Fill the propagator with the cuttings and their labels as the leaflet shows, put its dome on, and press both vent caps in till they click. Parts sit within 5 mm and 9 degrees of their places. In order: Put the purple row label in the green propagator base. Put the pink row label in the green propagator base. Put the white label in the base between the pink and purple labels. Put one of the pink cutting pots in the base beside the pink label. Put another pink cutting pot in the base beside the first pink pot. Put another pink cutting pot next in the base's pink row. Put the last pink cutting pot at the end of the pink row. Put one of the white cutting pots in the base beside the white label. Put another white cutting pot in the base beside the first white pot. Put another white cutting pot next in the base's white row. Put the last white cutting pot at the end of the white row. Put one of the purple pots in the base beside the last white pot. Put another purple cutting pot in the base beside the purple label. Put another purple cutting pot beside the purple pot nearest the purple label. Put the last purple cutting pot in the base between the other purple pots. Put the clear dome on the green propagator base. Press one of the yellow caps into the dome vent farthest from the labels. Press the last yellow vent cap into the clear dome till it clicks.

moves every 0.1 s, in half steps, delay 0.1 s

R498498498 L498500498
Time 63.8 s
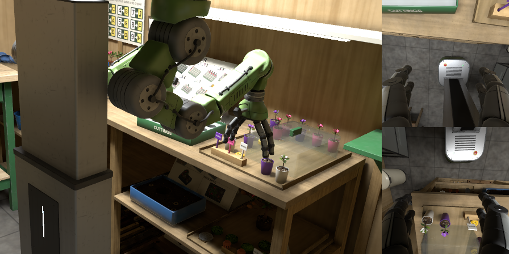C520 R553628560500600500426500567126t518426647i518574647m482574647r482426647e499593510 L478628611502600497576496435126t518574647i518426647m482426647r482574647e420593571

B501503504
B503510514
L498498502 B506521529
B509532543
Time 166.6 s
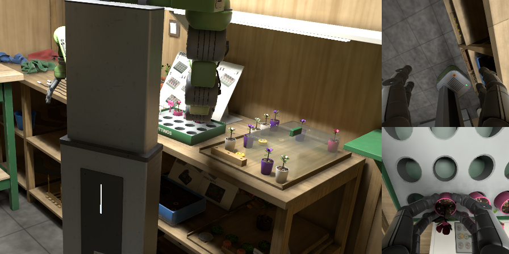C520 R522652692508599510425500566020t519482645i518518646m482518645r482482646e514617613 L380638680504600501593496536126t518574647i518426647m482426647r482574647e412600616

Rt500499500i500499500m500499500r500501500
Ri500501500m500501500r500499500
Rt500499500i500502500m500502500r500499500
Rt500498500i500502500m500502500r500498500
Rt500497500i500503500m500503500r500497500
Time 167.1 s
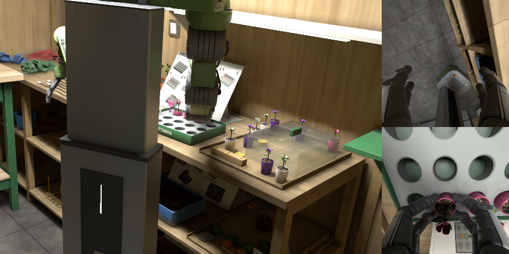C520 R522652692508599510425500566023t519480646i518520646m482520646r482480646e514617613 L380638680504600501593496536126t518574647i518426647m482426647r482574647e412600616

Rt500496500i500504500m500504500r500496500
Ri500504500
Rt500499500
Ri500503500m500500499
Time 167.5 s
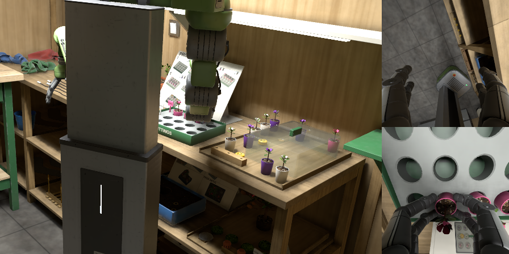C520 R522652692508599510425500566031t519476646i518523646m482524646r482476646e514617613 L380638680504600501593496536126t518574647i518426647m482426647r482574647e412600616

Ri500502500m500499500
Ri500501500
Ri500499500
hold
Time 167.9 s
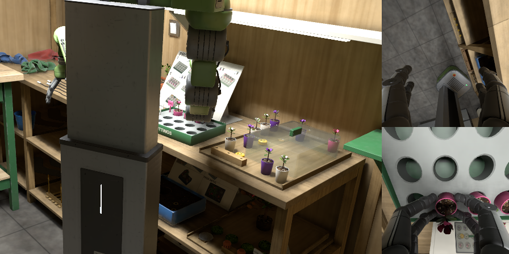C520 R522652692508599510425500566033t519476646i518525646m482524646r482475646e514617613 L380638680504600501593496536126t518574647i518426647m482426647r482574647e412600616

hold
R500486498i500499500
R502472498
R502454498
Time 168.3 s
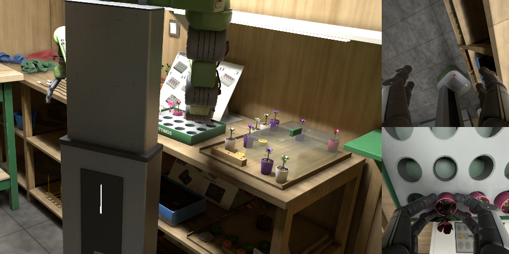C520 R522651692508599510425500566032t519476646i518524646m482524646r482475646e514617613 L380638680504600501593496536126t518574647i518426647m482426647r482574647e412600616

R504442498t500499500i500501500m500501500
R506426496t500498501i500502501m500502501r500499501
R516420492
R544444480m500502501
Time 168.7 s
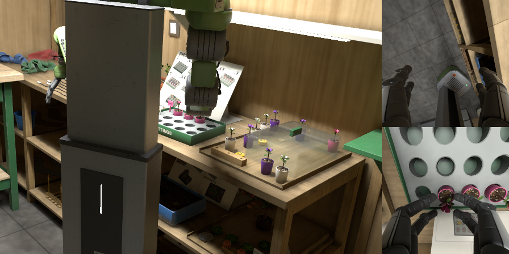C520 R522640692508599510425499566033t519475646i518525646m482524646r482475646e515611615 L380638680504600501593496536126t518574647i518426647m482426647r482574647e412600616

R572476473i500501500r500499500
R588498465t499499500m500501500
R592498465500502500500i500501500m500502500r500499500
R588498467500504500500i500501500
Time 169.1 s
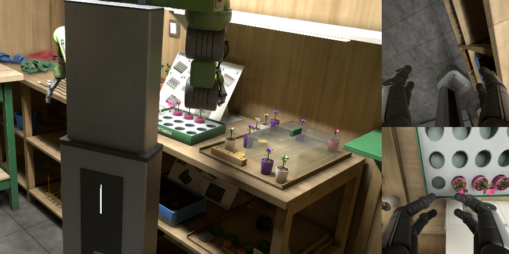C520 R535632687508599510425499566036t519474647i518526646m482526647r482474647e520606612 L380638680504600501593496536126t518574647i518426647m482426647r482574647e412600616

R586496469500504498500t500499500i500501500r500499500
R590498467498504498500
R592498465498504498500t500499500i500501500r500499500
R592500465500504500500
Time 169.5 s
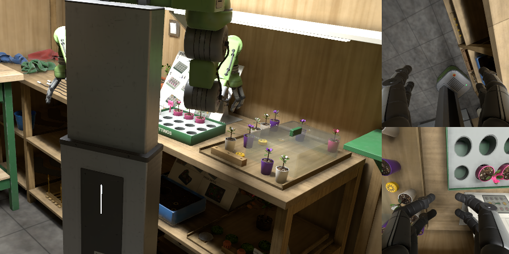C520 R553632681508599510427499568038t518473647i518527646m482527647r482473647e527606609 L381638680504600501593496536126t518574647i518426647m482426647r482574647e412600616

R592502465500504500500t500499500i500501500m500501500r500499500
R592500467500504498500
R590496467500504498500t500499500i500501500r500499500
R590496467500504498500
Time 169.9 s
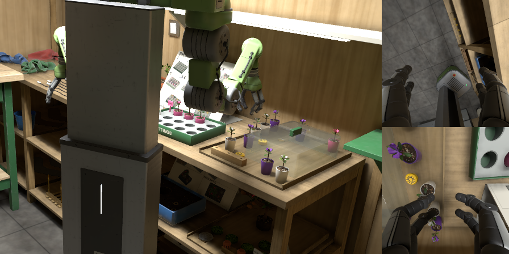C520 R572632674508599509428499570040t518472647i518528646m482528647r482472647e535606607 L381638680504600501593496536126t518574647i518426647m482426647r482574647e412600616

R590498467500504498500
R590500465500506500500
R590500465
R590498465500504498500
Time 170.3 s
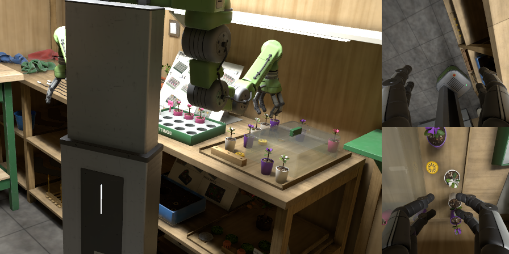C520 R591632668509599509431500572041t518471647i518528646m482528647r482472647e544605606 L381638680504600501593496536126t518574647i518426647m482426647r482574647e412600616

R592498465500504498500
R590496465500504498500
R590494467502504498500
R586496467502504498500
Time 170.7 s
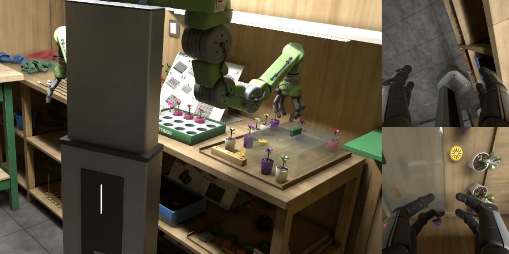C520 R610632661509599508433500574041t518471647i518528646m482528647r482472647e554602606 L381637679504600501593496536126t518574647i518426647m482426647r482574647e412600616

R586496467500504498500
R586496467500504498500
R586494467
R588496465
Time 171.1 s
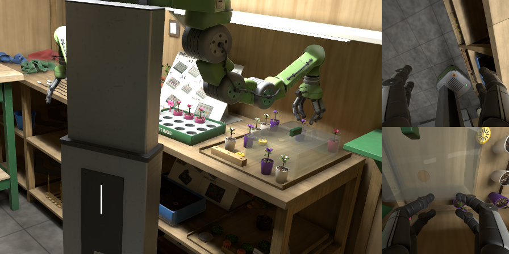C520 R629632655509599508435500576041t518471647i518528646m482528647r482472647e565597605 L381637679504600501593496536126t518574647i518426647m482426647r482574647e412600616

R588498467
R578500471
R562502477
R542508480
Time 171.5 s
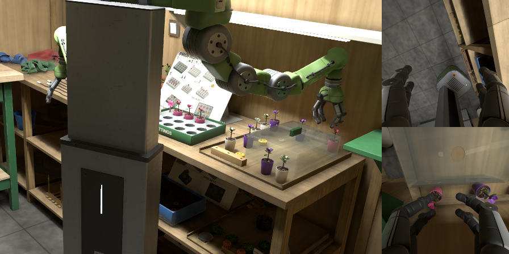C520 R647632648509599508435499576041t518471647i518528646m482528647r482472647e576588604 L381637679504600501593496536126t518574647i518426647m482426647r482574647e412600616

R526510486
R510506494500502498500
R502500500
hold
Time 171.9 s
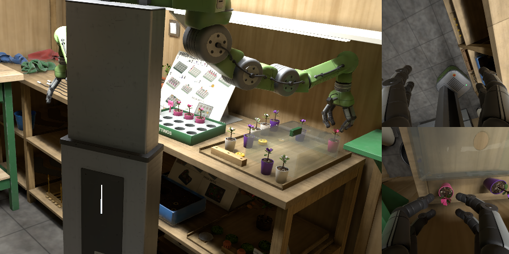C520 R654634645509599508435500576041t518471647i518528646m482528647r482472647e580584603 L381637679503600501593497536126t518574647i518426647m482426647r482574647e412600616

hold
R496498498
hold
R498500498
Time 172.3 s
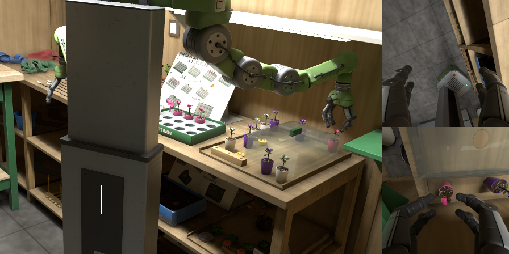C520 R654634646510599508436500576041t518471647i518528646m482528647r482472647e580584603 L381637679503600501593497536126t518574647i518426647m482426647r482574647e412600616

R498504500
R496512502
R494520502
R496526502
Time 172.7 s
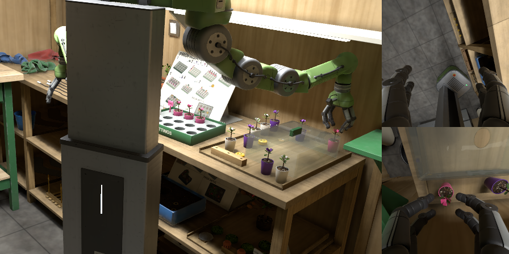C520 R654636646510599508436500576041t518471647i518528646m482528647r482472647e580585603 L381637679503600501593497536126t518574647i518426647m482426647r482574647e412600616

R498530500
R498534498
R498536498
R498534498
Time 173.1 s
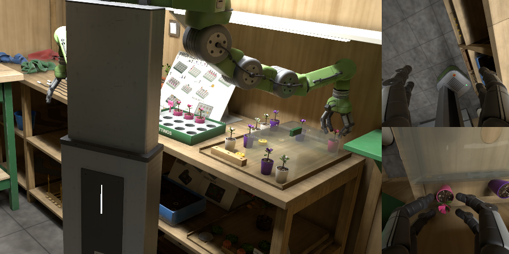C520 R654642646509599508435500576041t518471647i518528646m482528647r482472647e580586603 L381637679503600501593497536126t518574647i518426647m482426647r482574647e412600616

R498528498
R496522500
R498514500
R498508500
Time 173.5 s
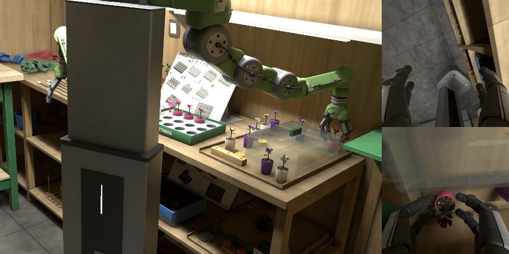C520 R654649646509599508436500576041t518471647i518528646m482528647r482472647e580588603 L381637679503600501593497536126t518574647i518426647m482426647r482574647e412600616

hold
hold
hold
Rt500503500i500498500m500497500r500503500
Rt500508500i500492500m500491500r500509500
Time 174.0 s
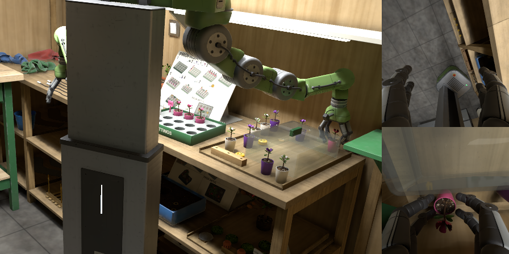C520 R654650646510599508436500576041t518471647i518528646m482528647r482472647e580588603 L381637679503600501593497536126t518574647i518426647m482426647r482574647e412600616

Rt500512500i500488500m500487500r500513500
Rt500512500i500488500m500488500r500512500
Rt500502499i500497499m500497498r500503498
Rt500505497i500492496m500491496r500508496
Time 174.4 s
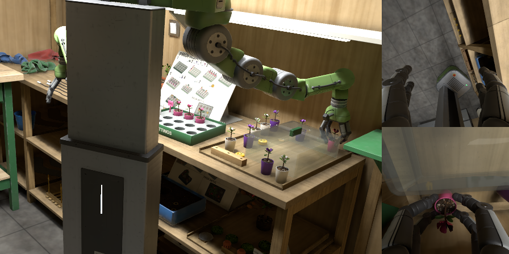C520 R654650646510599508436500576025t518480648i518521647m482520648r482481648e580588603 L381637679503600501593497536126t518574647i518426647m482426647r482574647e412600616

Rt500509495i500485493m500485493r500514493
Rt500511495i500485494m500485494
Rt500510496i500486495
hold
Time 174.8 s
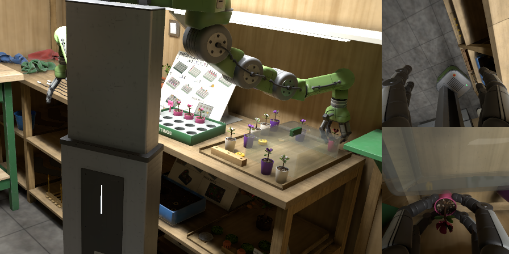C520 R654650646510599508436500576023t519481646i518520646m482518646r482482646e580588603 L381637679503600501593497536126t518574647i518426647m482426647r482574647e412600616

hold
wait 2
R494496498
hold
R494496500
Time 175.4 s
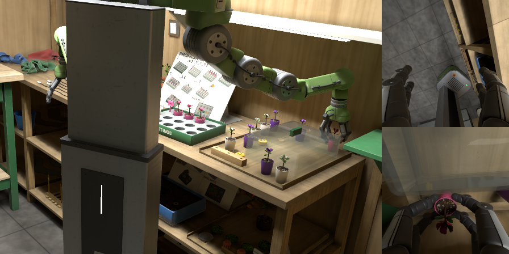C520 R654650646510599508436500576023t519481646i518520646m482518646r482482645e579588603 L381637679503600501593497536126t518574647i518426647m482426647r482574647e412600616

hold
hold
R498486498
R498472498
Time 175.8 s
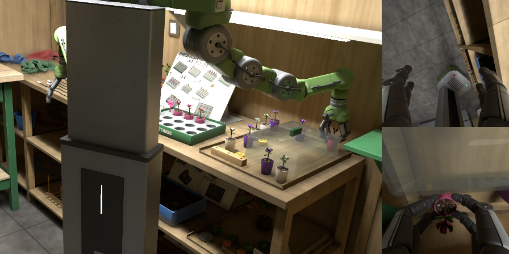C520 R653650647510599508436500576023t519481646i518520646m482518646r482482645e579589603 L381637679503600501593497536126t518574647i518426647m482426647r482574647e412600616

R498454498
R496440498
R496422500
R492414502
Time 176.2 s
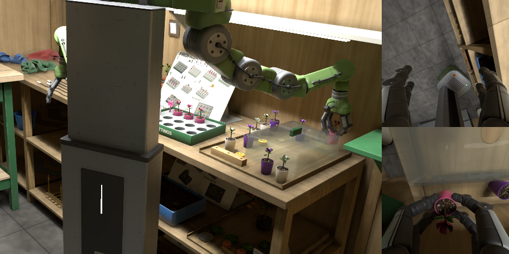C520 R653640646510599508436500576023t519481646i518520646m482518646r482482645e579587603 L381637679503600501593497536126t518574647i518426647m482426647r482574647e412600616

R468430512
R440456523
R420482531
R412492535500498502500
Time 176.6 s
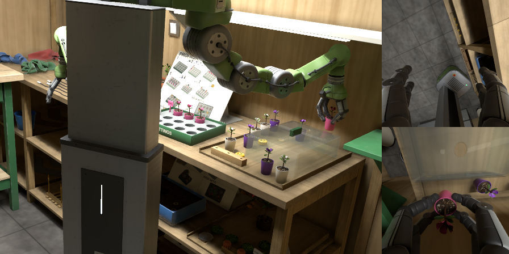C520 R646628650510599509436500576023t519481646i518520646m482518646r482483645e577587604 L381637679503600501593497536126t518574647i518426647m482426647r482574647e412600616

R410498535500496502500
R410498535500494502500
R410498535
R408498533498496502500i501486495m501487496r501512496
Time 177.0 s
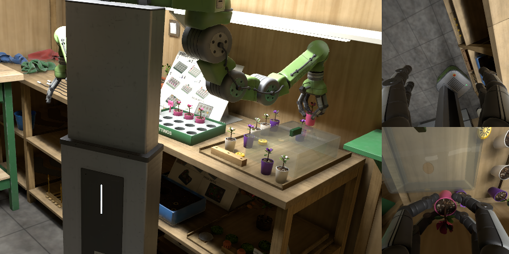C520 R628627657510599509434500575022t519481645i518519646m482518645r482483645e566595606 L381637680503600501593497536126t518574647i518426647m482426647r482574647e412600616

R408498533498494502500
R408498531
R408498533500496502500
R408500537500496502500
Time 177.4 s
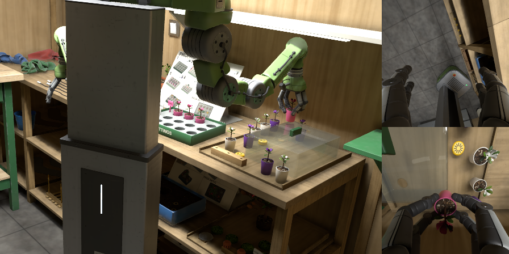C520 R609627664510599509431500573022t519481645i518519645m482517646r482483645e555599608 L381637680503600501593497536126t518574647i518426647m482426647r482574647e412600616

R410502535500494502500
R412502531
R412502527498496502500
R412502527500494502500
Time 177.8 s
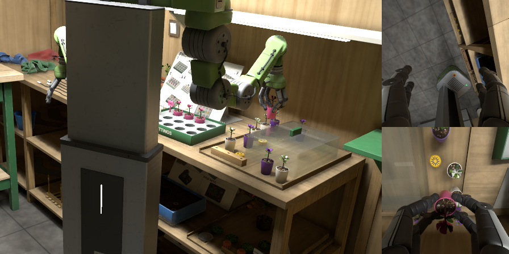C520 R591627671509599510429500571022t519481645i518519645m482517646r482483645e546601609 L381638680503600501593497536126t518574647i518426647m482426647r482574647e412600616

R410502523500494500500t499508497i501489496m501490496r501510497
R410504519500496500500t499506498i501490497m501492497r501508498
R408506515500496502500t499507498i501489497m501491497r501509498
R408506515500496502500t499508497i501488495m501489496r501511496
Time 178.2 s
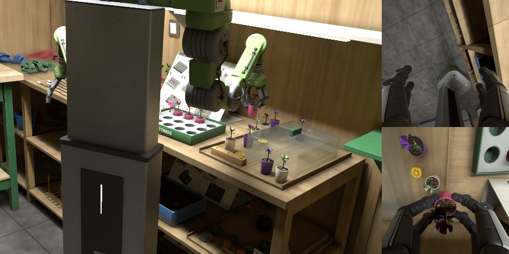C520 R572628676509599510427500568022t519481646i518519645m482518646r482482646e536603609 L381638680503600501593497536126t518574647i518426647m482426647r482574647e412600616

R408506513500496502500i501488496m501489496r501511496
R408504513500496502500t499509497i501487495m501488496r501512496
R408506513i501486495m501487495r501512495
R408508513i501487495m501488495r501512495
